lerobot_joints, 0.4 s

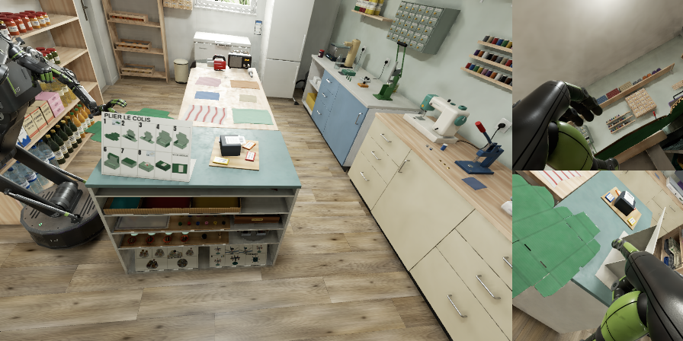R joints 119 36 -67 143 -79 106 -74, 276 -102 1172, 0 0 -100, 100 0 0, 89, tips 15 -12 123, 26 143 97, 6 40 64, -10 38 59, -21 37 54. L joints 6 56 -56 92 -116 -63 162, 455 264 875, 92 -30 -25, -23 8 -97, 58, tips 15 -10 124, 21 -84 126, 4 -83 126, -13 -84 122, -27 -93 108. Torso joints 442. Base. Camera 1001 -1382 1701, 21 75 -63, 98 -17 12
{"right_j1.pos": 118.5, "right_j2.pos": 36.3, "right_j3.pos": -66.7, "right_j4.pos": 142.6, "right_j5.pos": -79.4, "right_j6.pos": 106.4, "right_j7.pos": -73.5, "right_grip.pos": 93, "right_thumb_x.pos": 15.0, "right_thumb_y.pos": -12.3, "right_thumb_z.pos": 123.0, "right_index_x.pos": 26.4, "right_index_y.pos": 143.2, "right_index_z.pos": 97.1, "right_middle_x.pos": 5.6, "right_middle_y.pos": 40.4, "right_middle_z.pos": 64.3, "right_ring_x.pos": -10.0, "right_ring_y.pos": 37.9, "right_ring_z.pos": 58.7, "right_little_x.pos": -21.1, "right_little_y.pos": 37.5, "right_little_z.pos": 54.5, "left_j1.pos": 5.9, "left_j2.pos": 56.0, "left_j3.pos": -56.1, "left_j4.pos": 92.3, "left_j5.pos": -115.5, "left_j6.pos": -63.1, "left_j7.pos": 161.7, "left_grip.pos": 60, "left_thumb_x.pos": 14.6, "left_thumb_y.pos": -10.4, "left_thumb_z.pos": 124.4, "left_index_x.pos": 21.4, "left_index_y.pos": -83.5, "left_index_z.pos": 125.6, "left_middle_x.pos": 4.5, "left_middle_y.pos": -83.4, "left_middle_z.pos": 125.7, "left_ring_x.pos": -12.9, "left_ring_y.pos": -83.6, "left_ring_z.pos": 121.9, "left_little_x.pos": -27.4, "left_little_y.pos": -93.1, "left_little_z.pos": 107.8, "t1.pos": 442.3, "forward.pos": 0.0, "left.pos": 0.0, "turn_left.pos": 0.0}

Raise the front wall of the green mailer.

{"right_j1.pos": 118.5, "right_j2.pos": 36.3, "right_j3.pos": -66.7, "right_j4.pos": 142.5, "right_j5.pos": -79.5, "right_j6.pos": 106.4, "right_j7.pos": -73.6, "right_grip.pos": 93, "right_thumb_x.pos": 14.9, "right_thumb_y.pos": -11.9, "right_thumb_z.pos": 123.1, "right_index_x.pos": 26.4, "right_index_y.pos": 143.3, "right_index_z.pos": 96.9, "right_middle_x.pos": 5.6, "right_middle_y.pos": 40.5, "right_middle_z.pos": 64.3, "right_ring_x.pos": -10.2, "right_ring_y.pos": 37.8, "right_ring_z.pos": 58.8, "right_little_x.pos": -20.6, "right_little_y.pos": 37.6, "right_little_z.pos": 54.3, "left_j1.pos": 2.3, "left_j2.pos": 59.2, "left_j3.pos": -55.1, "left_j4.pos": 97.3, "left_j5.pos": -112.5, "left_j6.pos": -63.6, "left_j7.pos": 158.1, "left_grip.pos": 60, "left_thumb_x.pos": 15.1, "left_thumb_y.pos": -9.9, "left_thumb_z.pos": 124.4, "left_index_x.pos": 21.4, "left_index_y.pos": -83.6, "left_index_z.pos": 125.5, "left_middle_x.pos": 4.5, "left_middle_y.pos": -83.5, "left_middle_z.pos": 125.7, "left_ring_x.pos": -13.4, "left_ring_y.pos": -83.0, "left_ring_z.pos": 121.6, "left_little_x.pos": -28.0, "left_little_y.pos": -87.5, "left_little_z.pos": 109.1, "t1.pos": 442.3, "forward.pos": 0.0, "left.pos": 0.0, "turn_left.pos": 0.0}
